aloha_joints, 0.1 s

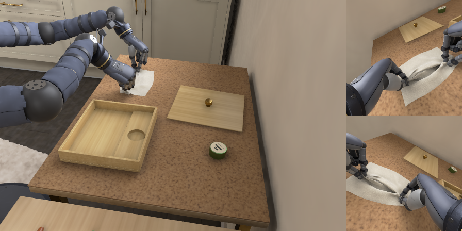R joints 89 -9 -89 72 49 -81 104, 601 189 14, 7 26 -96, 97 -25 0, 0, tips 16 35 124, 17 48 124, 7 45 63, -10 43 56, -22 41 51. L joints 59 53 -40 81 82 -72 2, 644 327 16, -9 -26 -96, -95 31 1, 0, tips 14 -38 126, 17 -50 125, 7 -44 66, -10 -41 59, -21 -40 54. Torso joints 505. Base. Camera 619 -695 557, 14 78 -61, 99 -14 5
[1.028, 0.934, -0.695, 1.406, 1.431, -1.255, 0.040, 0.00, 0.014, -0.038, 0.126, 0.017, -0.050, 0.125, 0.007, -0.044, 0.066, -0.010, -0.041, 0.059, -0.021, -0.040, 0.054, 1.560, -0.159, -1.559, 1.254, 0.860, -1.415, 1.810, 0.00, 0.016, 0.035, 0.124, 0.017, 0.048, 0.124, 0.007, 0.045, 0.063, -0.010, 0.043, 0.056, -0.022, 0.041, 0.051, 0.505, 0.000, 0.000, 0.000]

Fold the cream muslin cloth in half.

[1.020, 0.941, -0.692, 1.412, 1.435, -1.250, 0.037, 0.00, 0.019, -0.079, 0.105, 0.024, -0.016, 0.104, 0.007, -0.044, 0.064, -0.010, -0.041, 0.057, -0.021, -0.041, 0.052, 1.558, -0.168, -1.558, 1.275, 0.855, -1.435, 1.832, 0.00, 0.019, 0.069, 0.108, 0.023, 0.020, 0.107, 0.006, 0.045, 0.063, -0.010, 0.043, 0.055, -0.021, 0.041, 0.051, 0.504, 0.000, 0.000, 0.000]
